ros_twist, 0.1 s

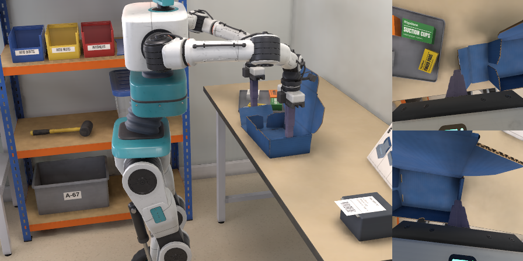R 490 -97 86, 1 -1 -100, 17 -99 1, 0. L 432 259 65, 1 -8 -100, 17 -98 8, 0. Base. Camera 26 -1814 857, 7 92 -40, 100 -9 -2

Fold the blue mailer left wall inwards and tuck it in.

right_twist: {linear: {x: 0.000, y: 0.000, z: 0.000}, angular: {x: 0.00, y: 0.00, z: 0.00}}
right_gripper: {position: 0.000}
left_twist: {linear: {x: 0.006, y: -0.065, z: 0.080}, angular: {x: -0.40, y: -0.05, z: 0.02}}
left_gripper: {position: 0.015}
cmd_vel: {linear: {x: 0.000, y: 0.000}, angular: {z: 0.00}}
